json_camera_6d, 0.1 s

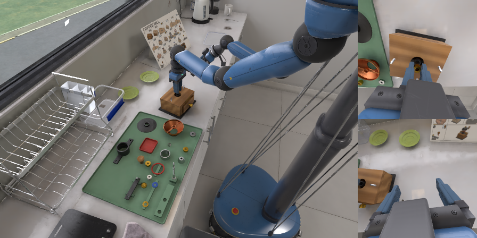R 117 -330 1352, -64 39 66, 27 -69 67, 94. L -6 -164 1233, -1 70 71, 53 -60 60, 19. Base. Camera 1737, 1 -70 -71
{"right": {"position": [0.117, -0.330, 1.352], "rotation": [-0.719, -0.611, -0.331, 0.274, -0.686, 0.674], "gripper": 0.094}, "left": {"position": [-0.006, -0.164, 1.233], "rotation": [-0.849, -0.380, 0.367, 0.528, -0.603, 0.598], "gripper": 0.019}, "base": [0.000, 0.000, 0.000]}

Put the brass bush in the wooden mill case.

{"right": {"position": [0.117, -0.330, 1.352], "rotation": [-0.719, -0.611, -0.331, 0.274, -0.687, 0.673], "gripper": 0.094}, "left": {"position": [-0.008, -0.163, 1.234], "rotation": [-0.849, -0.380, 0.367, 0.528, -0.603, 0.598], "gripper": 0.000}, "base": [0.000, 0.000, 0.000]}
